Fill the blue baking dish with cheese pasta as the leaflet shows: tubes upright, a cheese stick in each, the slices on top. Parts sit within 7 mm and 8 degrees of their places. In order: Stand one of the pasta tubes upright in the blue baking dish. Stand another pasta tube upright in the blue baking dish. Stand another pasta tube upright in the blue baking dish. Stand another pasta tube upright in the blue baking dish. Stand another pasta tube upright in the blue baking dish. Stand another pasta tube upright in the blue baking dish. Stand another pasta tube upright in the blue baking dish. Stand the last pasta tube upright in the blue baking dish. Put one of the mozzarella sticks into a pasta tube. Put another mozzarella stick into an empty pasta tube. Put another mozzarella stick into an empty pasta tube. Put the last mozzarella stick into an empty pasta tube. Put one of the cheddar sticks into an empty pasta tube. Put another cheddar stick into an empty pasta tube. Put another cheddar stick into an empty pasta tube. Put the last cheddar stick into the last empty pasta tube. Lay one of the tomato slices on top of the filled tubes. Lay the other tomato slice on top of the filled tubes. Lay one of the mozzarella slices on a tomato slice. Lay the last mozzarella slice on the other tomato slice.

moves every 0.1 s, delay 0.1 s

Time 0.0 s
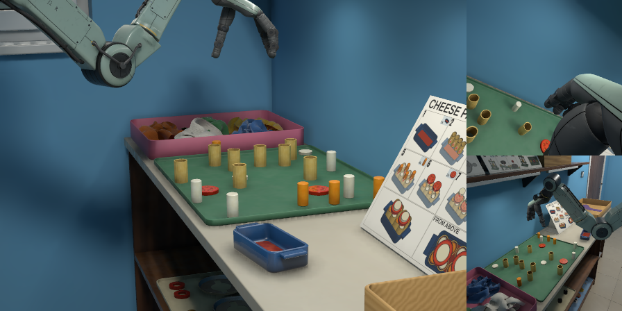C513 R505541716499600500600501501115t519487648i527625649m505626650r484626645e428543669

hold
Rm500498500
Ri497500500m500477498r500488501
Ri495500500m501448482r500451492
Ri493500499m502436455r502430465
Rm502454450r503441438
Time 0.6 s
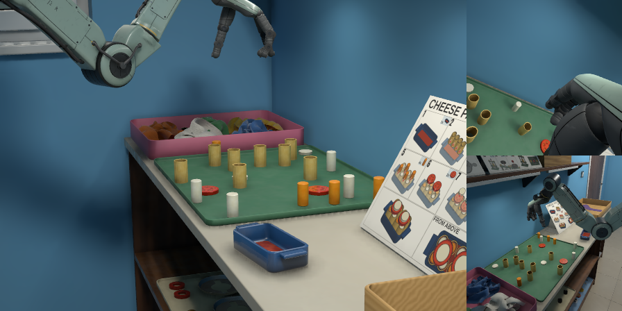C513 R505541716499600500600501501098t519487648i523624649m506585640r483591643e428543669

Rm502480465r504473445
Rm501496486
Rm500498492r500500491
Ri500501500m500500494
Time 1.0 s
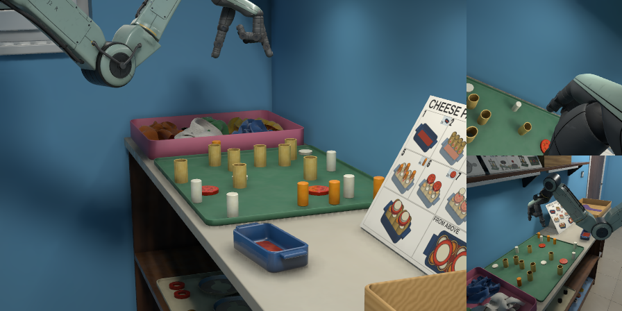C513 R505541716499600500600501501081t520487647i520621650m508553595r487548581e428543669

R500500496t500503501i500497500
R500501491t500507501i500494500
R500501485t500510501i500491500
R501501479t500511500i500490500
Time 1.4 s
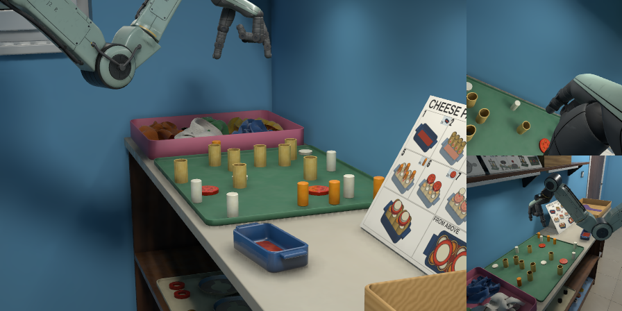C513 R505542714499600500600501501073t520492649i520615650m508553590r487548580e428544668

R501501473500500499500t500510500i500490500
R500502467t500510500i500490500
R500503462t500511500i500490500
R500503460t500511500i500489500
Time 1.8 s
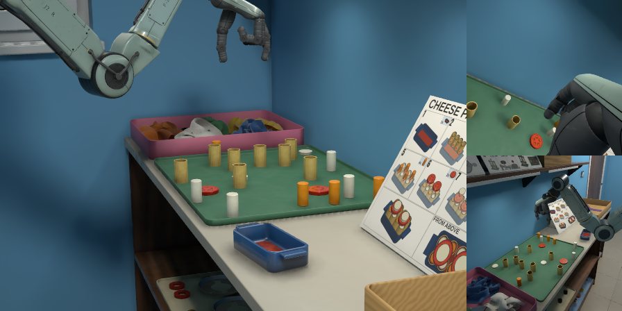C513 R506542701501600500600499501053t520505649i520603650m508553590r487548580e428548661

R500502460500500500500t500511500i500489500
R500502460t500510500i500495500
R500503461499500499500t500510500i500495500
R501504461t500503499i500494499
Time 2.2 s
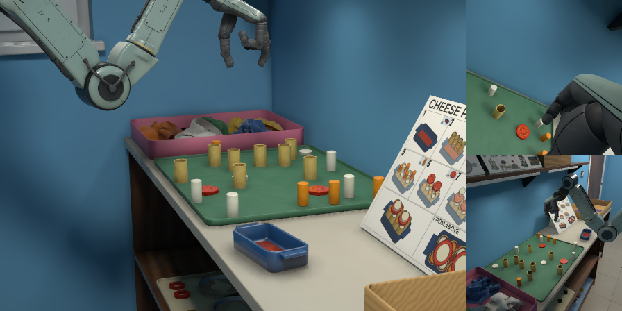C513 R506543683501600500600499502034t520519649i520592650m508553589r487548580e427553651

R501504461t501515498i502480497m500500497r500500497
R502502461500500500500t500499500i500499500m500500501r499500500
R502502460t500503500i500499500m500500501r500500501
R501502459500500499500t499495501i498510501
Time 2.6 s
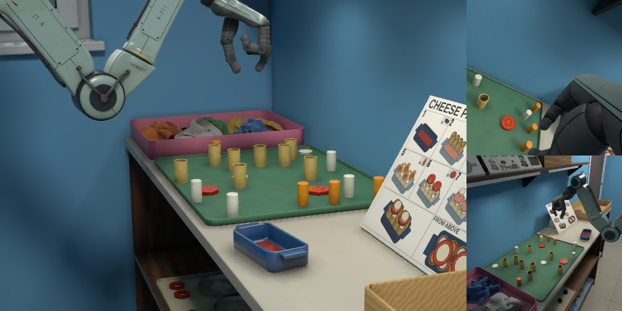C513 R507545665502600500600498502022t520526648i521582649m508552589r486548579e426557642

R501502460
R501502461
R502502463
R502502466499501499500
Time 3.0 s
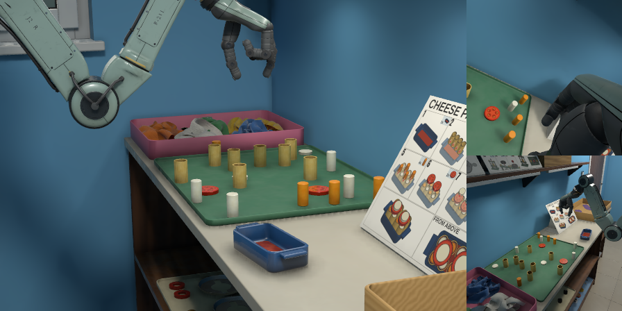C513 R508546647503600501600497502028t519524649i520589650m508553590r487548580e425559632

R501502470
R500502474
R501501478
R501501482
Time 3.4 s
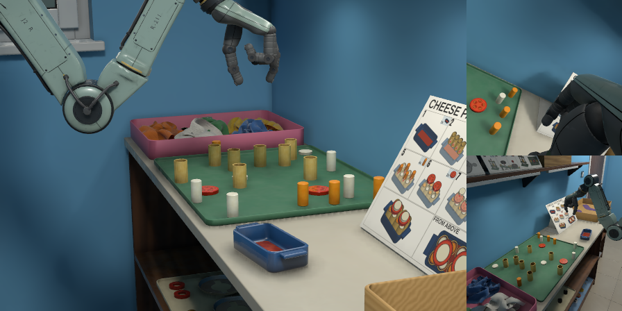C513 R509547634504600500600496501028t519524649i519589650m508553590r487548580e425560625

R500501485
R499501489
R499501494
hold
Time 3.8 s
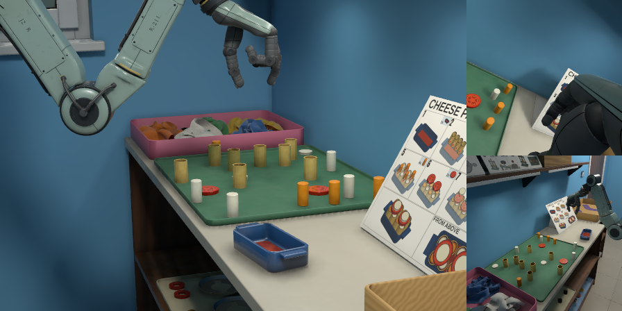C513 R509547628504600500600496501028t519524649i519589650m508553590r487548580e424560622

hold
R500500499
R502501495501500499500
R504502490
R505504483502501499500
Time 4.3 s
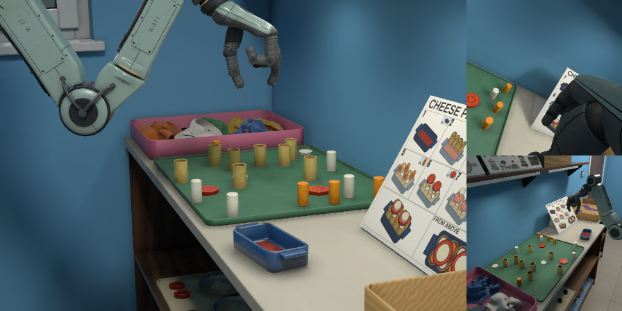C513 R510547627505600500600495501028t519524649i519589650m508553590r487548580e424560621

R508505477502502499500
R510507472503502498500
R511508467503502497500
R511509463503502498500
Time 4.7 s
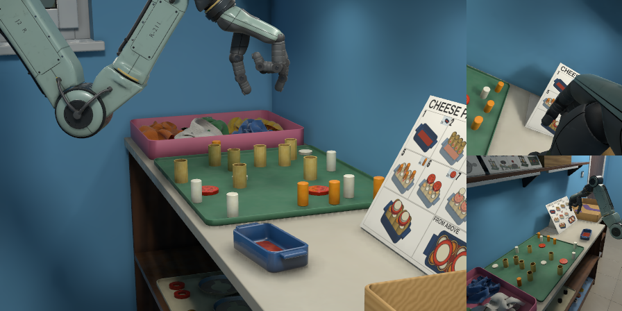C513 R513550618506600504600494499028t519524649i519589650m508553590r487548580e423561616

R511509460504502498500
R510509460504502497500
R510509461503503497500
R511509461503503497500
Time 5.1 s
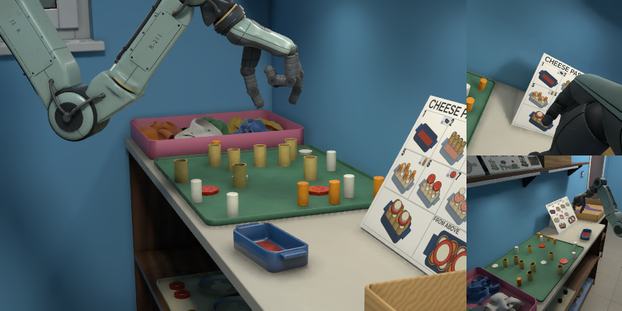C513 R519554601509599509599491496028t519524649i519589650m508553590r487548580e423560608

R512510460503502497500
R512510460503502497500
R512510461503503497500
R512511462504503497500
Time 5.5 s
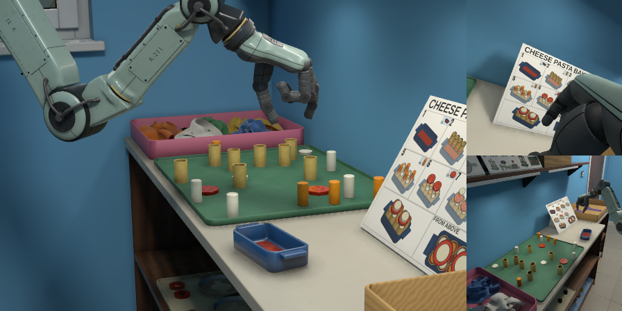C513 R525558583513598514599488492028t519523649i519589650m508553590r487548580e423558600

R513511462503503497500
R513510461503503497500
R512509461503502497500
R511509465503502497500
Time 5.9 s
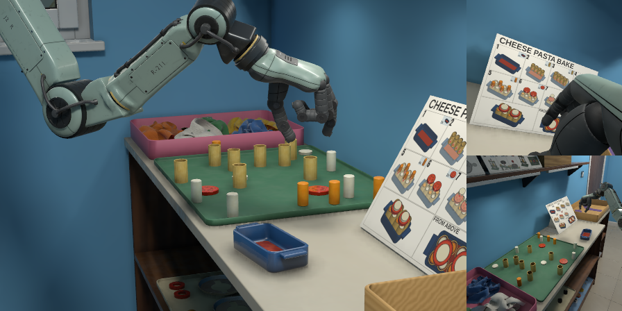C513 R531563566517596520598485487028t519523649i519589650m508553590r487548580e425555592

R510508469502503498500
R508506473502502498500
R507505476502502498500
R506504480501502498500
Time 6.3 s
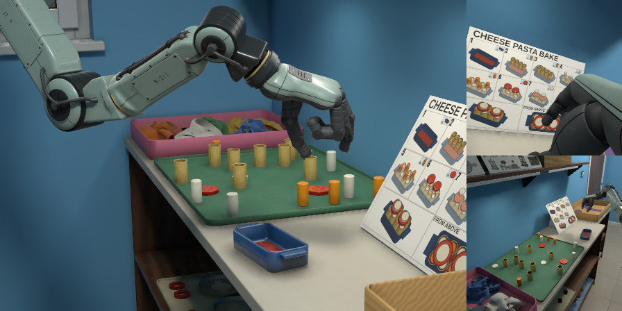C513 R536567552520595524597483484028t519523649i519589650m508553590r487548580e428550584

R505504484
R504503488500501499500
R503502492501501499500
R501501496
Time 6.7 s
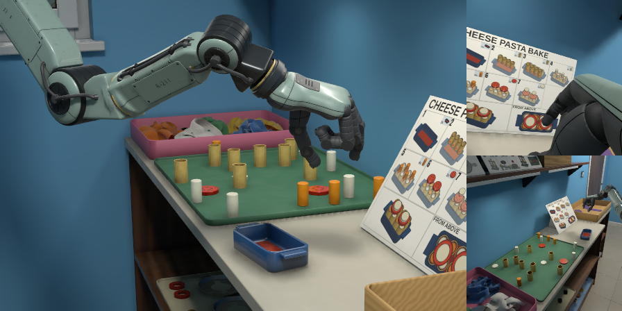C513 R539568544523594525597482482028t519523649i519589650m508553590r487548580e429547580

hold
hold
hold
R497502502499501501500
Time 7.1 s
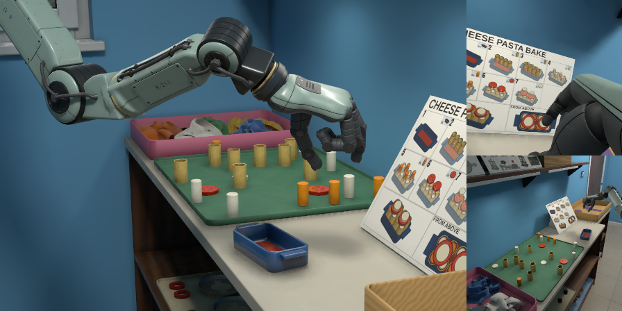C513 R539569543523594526596481481028t519523649i519589650m508553590r487548580e429547579

R493505502498502502500
R489509502497503503500
R486511502497504505500
R483514502496505506500
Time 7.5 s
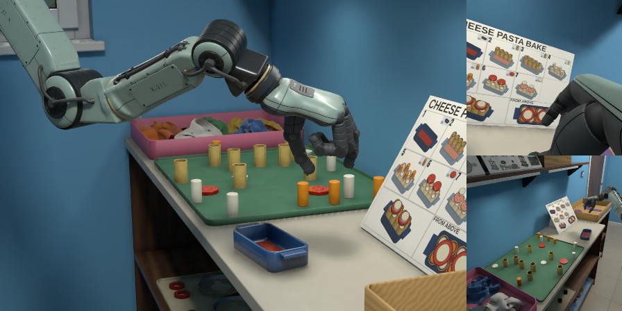C513 R535572544521595522596484478028t519523649i519589650m508553590r487548580e427549581

R479518502495505507500
R477520502494506507500
R477519502494507507500
R479518503495506507500
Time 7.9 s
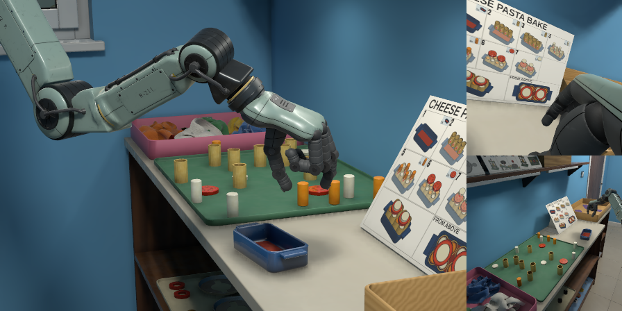C513 R525580544513598512595491470028t519523649i519589650m508553590r487548580e422555587

R481516503495505507500
R484515503495505506500
R486513502496504505500
R489511502497503505500
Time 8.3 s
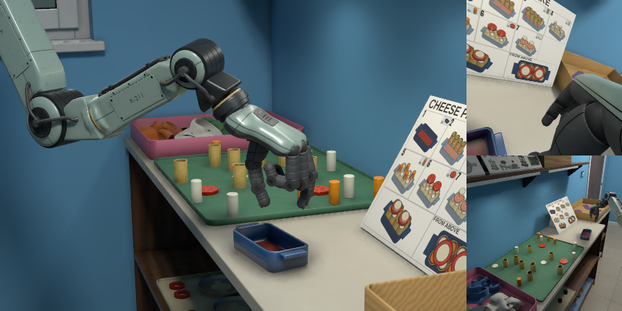C513 R517587545505600504593497463028t519523649i519589650m508553590r487548580e416560593

R491509502498503504500
R493506501498502503500
R495504500498501502500
R497502501
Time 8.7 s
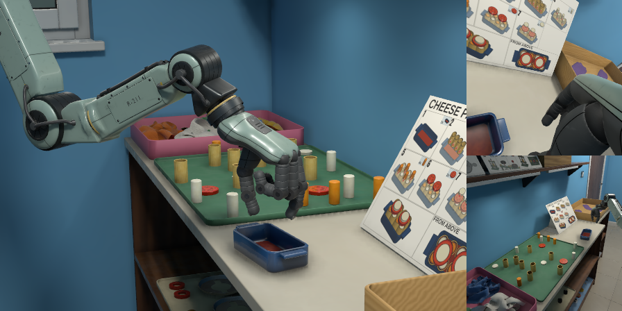C513 R513590545500600500591500459028t519523649i519589650m508553590r487548580e414562596

R499501501
hold
hold
hold
B501500504
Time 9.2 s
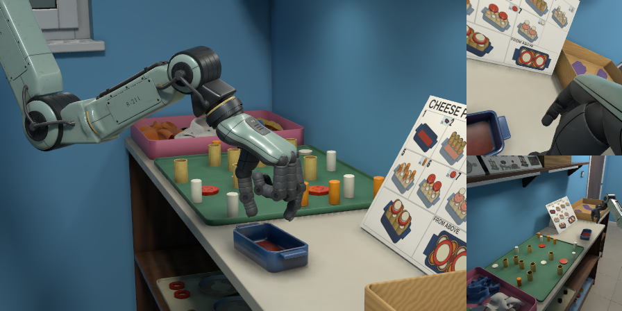C513 R512591545499600500591500459028t519523649i519589650m508553590r487548580e414562596

B503500512
R500500500 B505500522
R501500501 B506500530
B508500537
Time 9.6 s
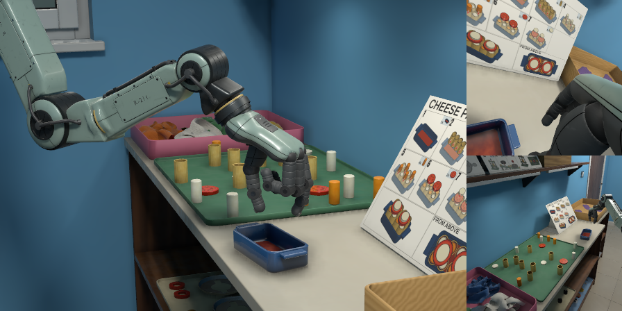C513 R517591552499600500593500463028t519523649i519589650m508553590r487548580e416562598

B510500544
R500500501 B511501550
B511501556
B512501559
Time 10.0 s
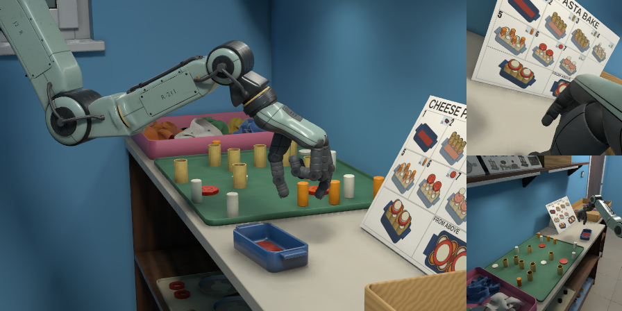C513 R530591577499600500597501477028t519523649i519589650m508553590r487548580e422562607

R500500501 B514501561
R500500501 B514501563
B514501564
B514501563
